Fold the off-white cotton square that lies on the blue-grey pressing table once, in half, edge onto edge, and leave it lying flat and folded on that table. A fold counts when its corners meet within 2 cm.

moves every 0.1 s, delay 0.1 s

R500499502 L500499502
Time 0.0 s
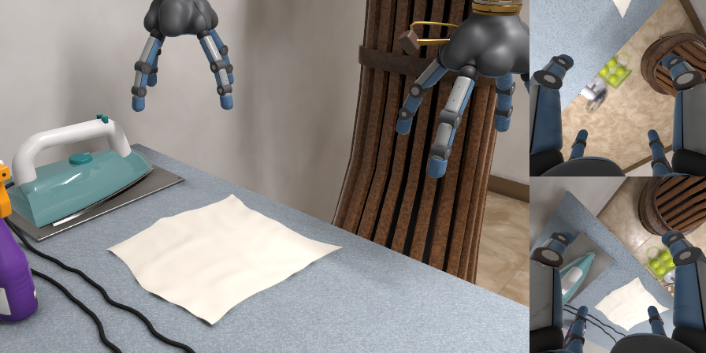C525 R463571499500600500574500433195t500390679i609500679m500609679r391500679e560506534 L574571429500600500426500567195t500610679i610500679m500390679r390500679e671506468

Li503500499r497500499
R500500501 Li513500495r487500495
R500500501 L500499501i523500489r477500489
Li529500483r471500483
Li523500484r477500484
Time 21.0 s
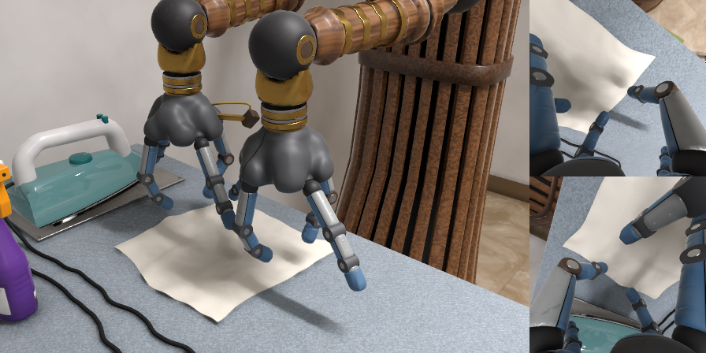C525 R466603451499600499419498442056t500462679i644500660m500537679r356500660e522513538 L505603414502600501581497558055t500538679i645500659m500463679r354500657e576519486

R498499497500497499500 L493499497
hold
R501499502
hold
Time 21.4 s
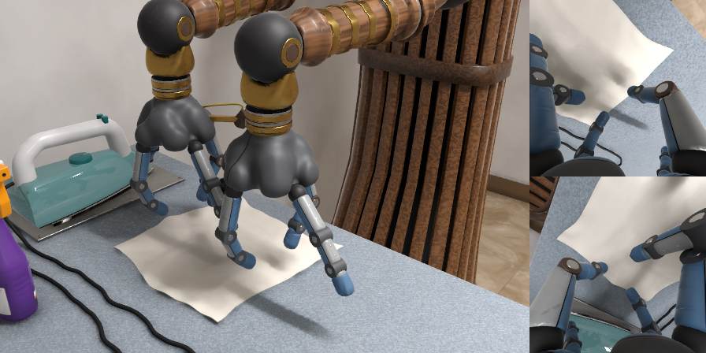C525 R465603449500600500421500438056t500462679i644500660m500537679r356500660e521512536 L502603412500600500579500561055t500538679i645500659m500463679r354500657e576519485

hold
L499500501
R500499501
R500498500
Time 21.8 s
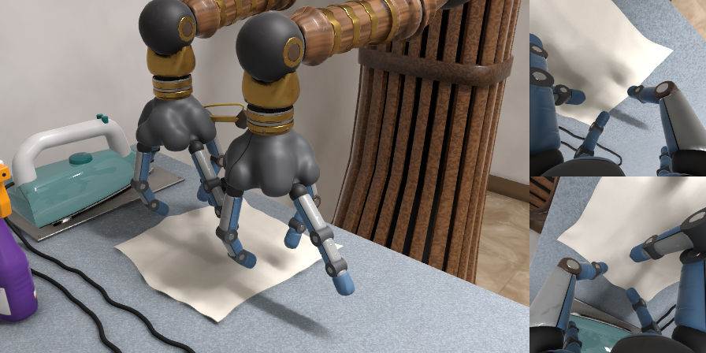C525 R465604449500600500421500438056t500462679i644500660m500537679r356500660e521512536 L501604412500600500579500561055t500538679i645500659m500463679r354500657e576519485

hold
hold
hold
R501513505 L500512505
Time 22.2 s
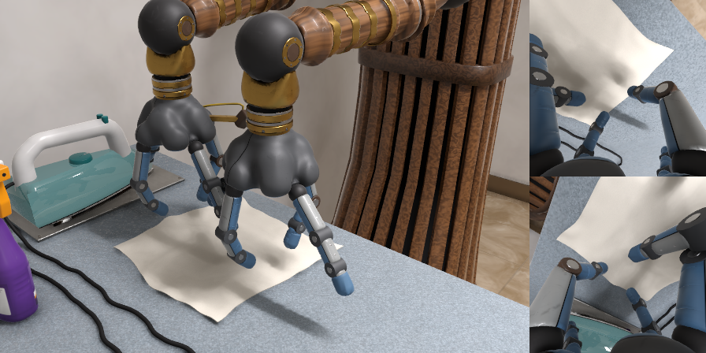C525 R465603449500600500421500438056t500462679i644500660m500537679r356500660e521512536 L502603412500600500579500561055t500538679i645500659m500463679r354500657e576519485

R501524508500501500500 L499524508
R501520507 L499520507
R501510503 L499510503
R501505501 L501505501
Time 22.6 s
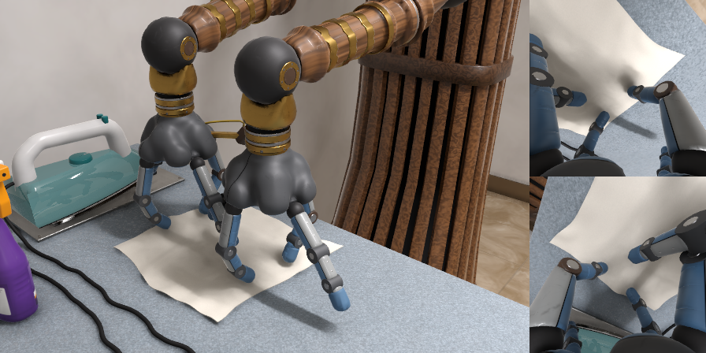C525 R465611451501600500421500439056t500462679i644500660m500537679r356500660e520512536 L501612414500600500579500561055t500538679i645500659m500463679r354500657e575518485

R501504501 L502504501
hold
R500504501 L501504501
hold
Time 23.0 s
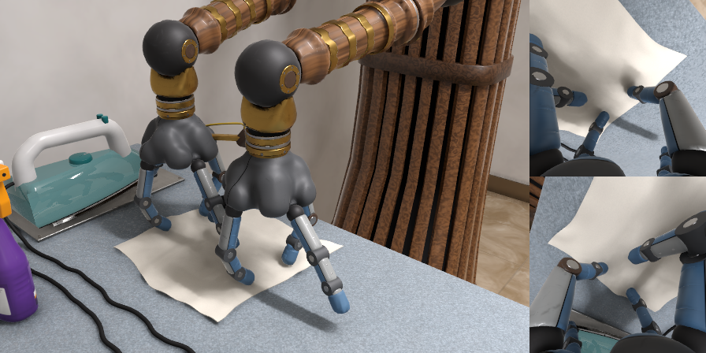C525 R465612451500600500421500439055t500462679i644500660m500537679r356500660e519511536 L501612414500600500579500561055t500537679i645500659m500462679r354500657e574518485

hold
R501502502t500501500i502500498m500498501r498500498 L501503501t500497500m500502500
R501501502m500496501 L501502501t500495500m500504500
Lt500499500
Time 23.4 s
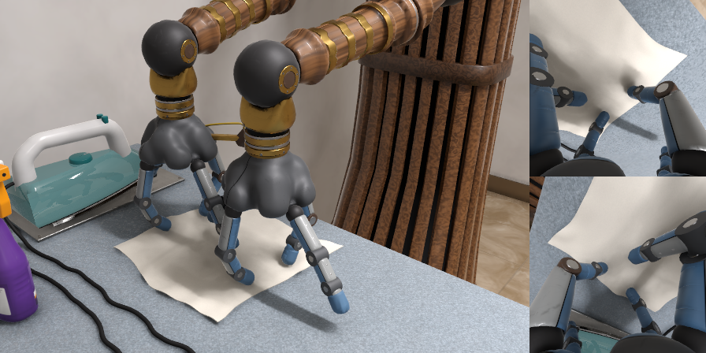C525 R465612451500600500421500439054t500462679i643500660m499536679r357500660e519512536 L501612414500600500579500561054t500537679i645500659m500463679r354500657e574518485

Rm501495500 Lt500501500m500504500
Rm501494500 Lm500504500
Rt500504499m501495498 Lm500504500
Rt500507497i499500500m500491496r501500500 Lm500504500
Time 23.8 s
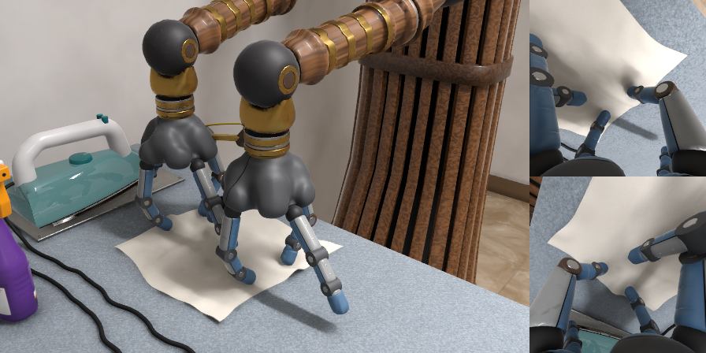C525 R465612451500600499421500439049t500463679i642500661m500532679r358500661e519512536 L501612414500600500579500561050t500537679i645500659m500467679r354500657e574518485

Rt500509497i495500504m500490495r505500504 Lm500504500
Ri492500506r508500506 Lm500504500
R500499501i494500505r506500505 Lm500505500
R500499501t500502500i496500503m500498500r504500503 Lm500505500
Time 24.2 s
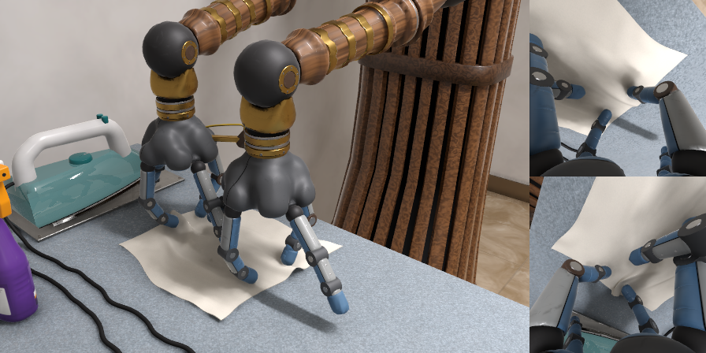C525 R465612451501600500421500439031t500472676i632500669m500523674r369500669e519512536 L501612414500600500579500561047t500537679i645500659m500471679r354500657e575518485

Ri498500501m500498500r501500501 Lm500505500
Rt500501500r502500501 Lm500505500
Rt500502500m500498500 L502502502m500505500
Ri496500502m500498500 Lm500505500
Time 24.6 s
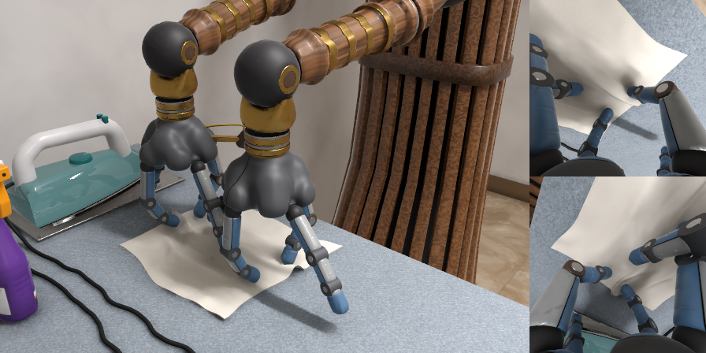C525 R465612451500600500421500439028t500473676i629500671m500521675r371500671e519512536 L501612414500600500579500561042t500537679i645500659m500475679r354500657e575518485

Ri495500503r504500502 Lm500505500
Rt500502500i494500503m500498500r505500503 Lm500505500
Ri495500503m500498500r505500503 Lm500505500
Rt500502500i496500502r505500502 Lm500506500
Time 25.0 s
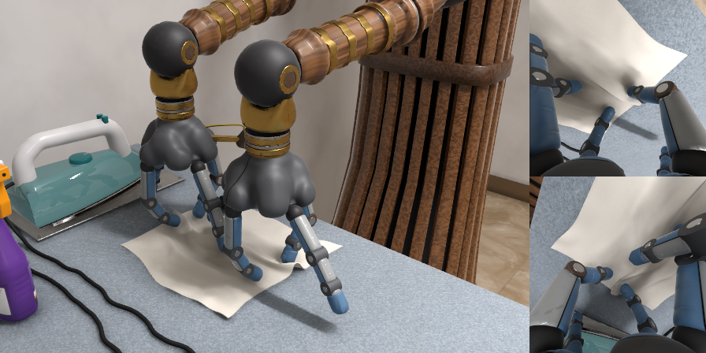C525 R465612451500600500421500439024t500475676i623500674m500519675r375500673e519512536 L501612414500600500579500561038t500537679i645500659m500480679r354500657e575518485

Rt500502499i496500502m500498499r503500501 Lm500506500
Rm500498499r503500501 Lt500497499i501500499m500504498r501500501
Rt500502500i497500501r505500502 Lt500493498i498500501m500507496r505500504
Rt500501500i497500501m500498500 Lt500490497i493500505m500510494r508500506
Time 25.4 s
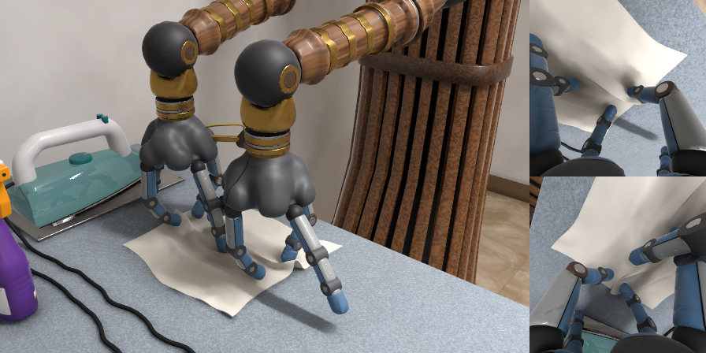C525 R465612451500600500421500439020t500477676i619500676m500517674r380500675e519512536 L501612414500600500579500561030t500535678i644500660m500486678r355500658e575518485

Rt500495504i527500482m500507505r474500482 Li491500507r508500506
Rt500499503m500504505 Li493500505r508500506
Rm500502504 Lt500503503i511500490m500494505r493500495
Rt500503501m500498501 Lt500501503i515500488m500495505
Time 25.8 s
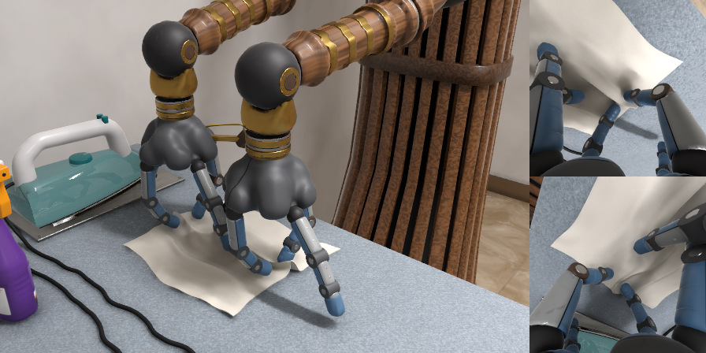C525 R465612451500600500421500439024t500477678i644500660m500520678r357500659e519512536 L501612414500600500579500561016t500528676i631500670m500493674r362500664e575518485

Rt500504501m500496501 Lt500500502m500497504
Rt500505500m500495500 Lt500498501m500502501
Rt500505500m500495500 Lt500496501m500503501
Rt500506500m500494500 Lm500504501
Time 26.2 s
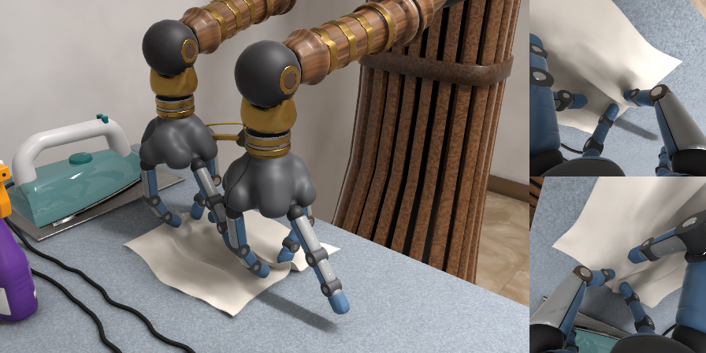C525 R465612451500600500421500439015t500482679i646500658m500516679r354500657e519512536 L501612414500600500579500561017t500527679i645500658m500490679r354500657e575518485

Rt500505500m500495500 Lt500495500m500505502
Rt500506500m500494500 Lt500501500m500506502
Rt500506499m500494499 Lt500497499m500504498
Rt500506499m500499499 Lt500494497i498500502m500507494r503500502
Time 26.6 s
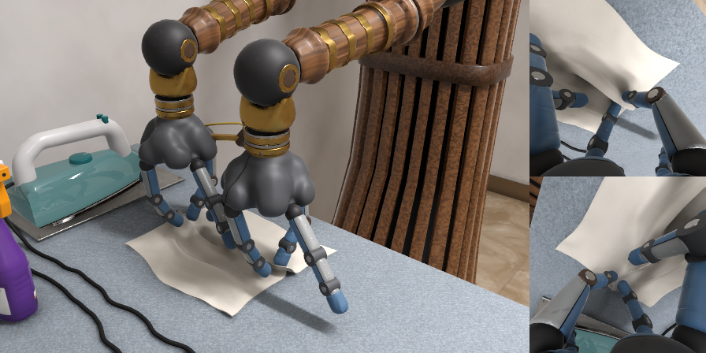C525 R465611451500600499421500439004t500488680i646500658m500512680r354500657e519512536 L500612414500600499579501561009t500525679i646500658m500496680r354500657e575518485

Rt500506499 Lt500491496i493500506m500509492r507500506
Rt500506500 Li490500508r507500506
Rt500501499m500496498 Li491500507r508500506
Rt500503497i498500502m499490496r503500503 Li492500506r508500506
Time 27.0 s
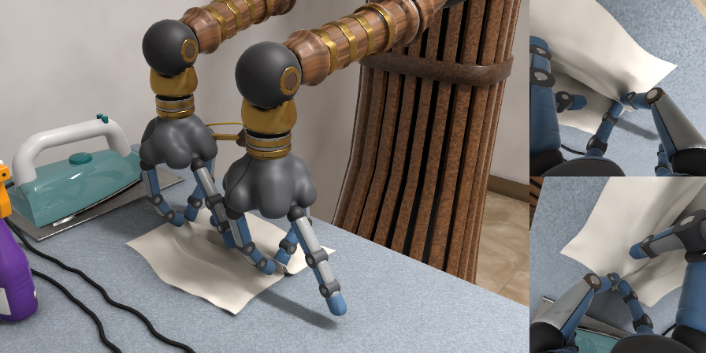C525 R465611451500600500421500439001t500493680i646500658m501513680r354500657e519512536 L501612414500600500579500561001t500520677i637500665m500500676r361500664e575518485

Rt500506495i493500506m499485493r506500505 Li492500506r508500506
Rr508500506 Li492500505r508500505
Rt500508496i492500507r508500506 Li493500504r508500505
R501498502i492500506r508500506 L500497500r508500505
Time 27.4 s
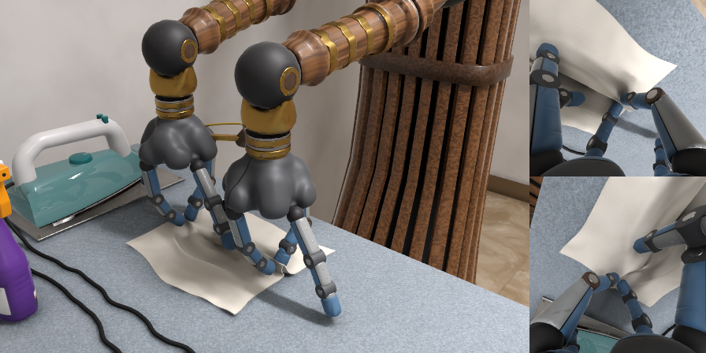C525 R465612451500600500421500439000t500491679i639500664m501510679r362500663e519512536 L501612414500600500579500561001t500520677i627500672m500500676r372501671e575518485

R500493501499500501500i492500506r508500505 L498491499499501501500i494500503r508499505
R498486499498500502500i492500506r508500505 L496484496498501502500i494500503r507499504
R497480498498500502500i492500505r508500505 L495479495498500502500i494500503r504500502
R496479498498500502500i495500503r508500504 L495479495498500502500i494500503r502500501
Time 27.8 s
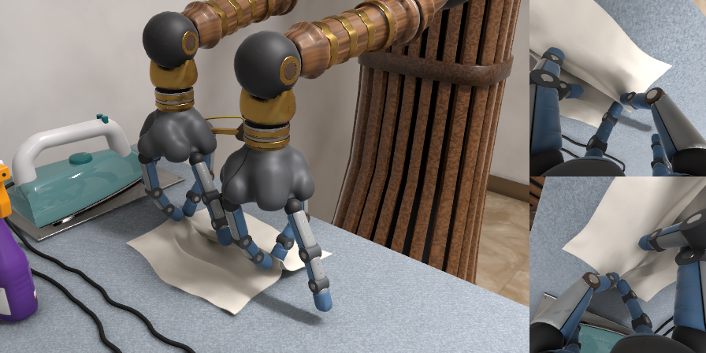C525 R464606450498600497421497439000t500491679i630500670m501510679r371500670e521513538 L499607412498600498580503561000t500520677i621500675m500500676r380500675e576519486

R496484499i498500501r507500504 L495483496r502500501
R498490500i497500502r507500504e501496495 L497489498499500501500i496499502
Ri496499502e500496495 Li497499501
Rr505500503 L500499500500499500500i497499501
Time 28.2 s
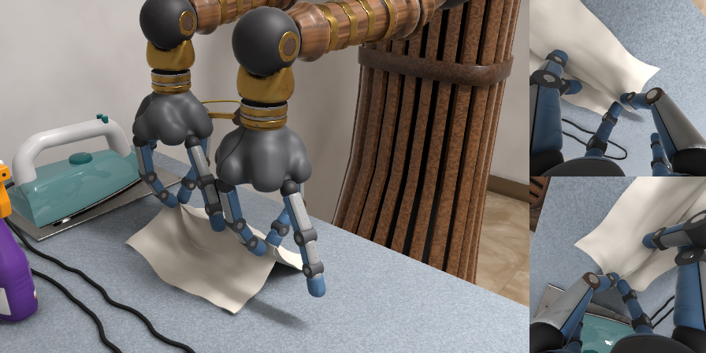C525 R463602449497600496421496439000t500491679i626501673m501510679r379500674e522513538 L498602411496600496580505560000t500519677i617501676m500500676r381500676e576519486

Rr505500503 Lr501500500
Ri496499502
R501499502499499501500i495499502 Lr501500500
Lr502500501
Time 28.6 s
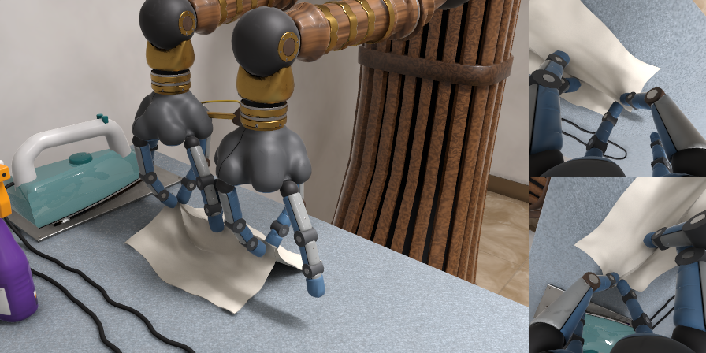C525 R463602449497600496421495439000t500491679i622501674m501510679r384500677e523514538 L498602411496600496580505560000t500519677i616501677m500500676r382500676e576519486

Ri495499502
Ri495499502
L500499501r501500500
hold
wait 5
